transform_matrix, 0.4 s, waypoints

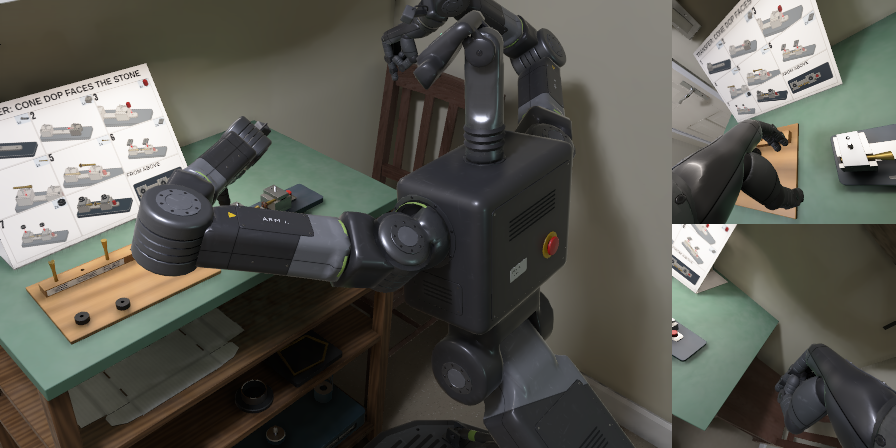R 431 -234 254, 0 -1 -100, 100 0 0, 0, tips 22 44 80, 18 48 125, 6 44 75, -10 40 66, -22 38 59. L 482 261 81, 2 -2 -100, -92 -39 -1, 65, tips 15 -5 124, 23 -86 126, 6 -85 125, -10 -41 66, -22 -39 59. Camera -457 897 810, 57 -61 -55, -72 -69 2
right matrix: 0.000 1.000 0.001 0.431 1.000 0.000 -0.005 -0.234 -0.005 0.001 -1.000 0.254; gripper: 0.000; thumb: 0.022 0.044 0.080; index: 0.018 0.048 0.125; middle: 0.006 0.044 0.075; ring: -0.010 0.040 0.066; little: -0.022 0.038 0.059
left matrix: 0.385 -0.923 0.018 0.482 -0.922 -0.386 -0.021 0.261 0.027 -0.009 -1.000 0.081; gripper: 0.065; thumb: 0.015 -0.005 0.124; index: 0.023 -0.086 0.126; middle: 0.006 -0.085 0.125; ring: -0.010 -0.041 0.066; little: -0.022 -0.039 0.059

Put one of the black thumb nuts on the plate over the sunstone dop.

right matrix: 0.000 1.000 0.000 0.431 1.000 0.000 -0.005 -0.234 -0.005 0.000 -1.000 0.254; thumb: 0.021 0.044 0.081; index: 0.017 0.048 0.124; middle: 0.006 0.043 0.075; ring: -0.010 0.040 0.067
left matrix: 0.808 -0.589 0.011 0.461 -0.589 -0.808 0.001 0.380 0.009 -0.007 -1.000 0.071; gripper: 0.040; thumb: 0.015 -0.019 0.125; index: 0.023 -0.075 0.126; middle: 0.006 -0.074 0.125; little: -0.021 -0.039 0.060
